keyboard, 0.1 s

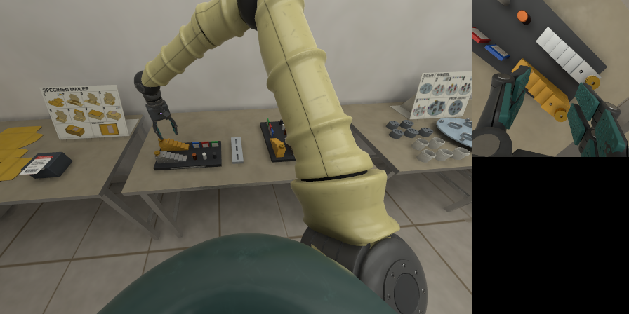R -332 477 606, 0 100 1, -87 0 -50, 60. Base. Head -28 47. Camera 653, 0 73 68, 100 0 0

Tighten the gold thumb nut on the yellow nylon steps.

> d4 r2 s3 q1
